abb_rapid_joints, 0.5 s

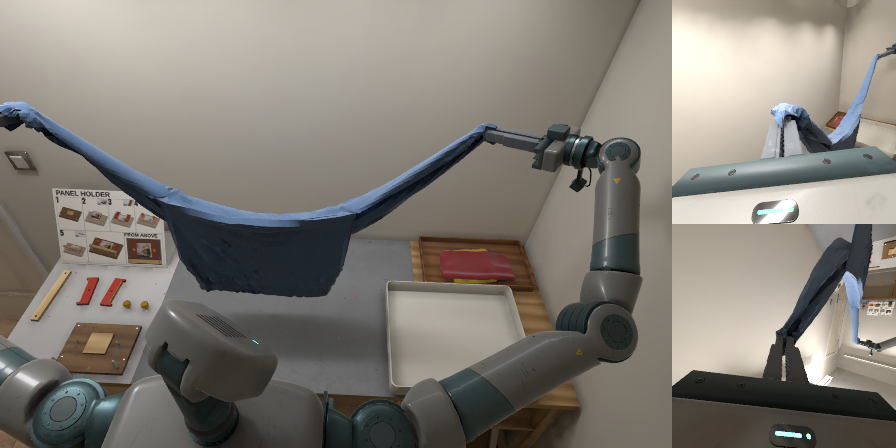R joints 101 67 -66 61 -41 72 -51, 708 -498 792, 61 76 -21, -78 63 0, 6. L joints 93 69 -46 55 -50 78 -49, 672 592 812, 71 -69 -14, -70 -72 0, 3. Torso joints 912. Base. Camera -176 -174 1349, 71 3 -70, 6 -100 2
T_ROB_R: MoveAbsJ [101.3,66.5,-66.4,61.0,-41.1,71.9,-51.1], vmax, fine, tool0;
T_ROB_R: g_MoveTo 6.3;
T_ROB_L: MoveAbsJ [93.1,69.2,-46.0,55.3,-50.4,78.3,-49.0], vmax, fine, tool0;
T_ROB_L: g_MoveTo 2.8;
Set_torso [912.3];
Set_base [0.0,0.0,0.0];

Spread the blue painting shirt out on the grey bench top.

T_ROB_R: MoveAbsJ [105.8,65.0,-64.5,47.0,-43.6,77.3,-53.6], vmax, fine, tool0;
T_ROB_R: g_MoveTo 6.1;
T_ROB_L: MoveAbsJ [100.5,66.4,-47.0,43.8,-57.0,81.9,-50.9], vmax, fine, tool0;
T_ROB_L: g_MoveTo 1.5;
Set_base [0.0,-0.1,0.0];
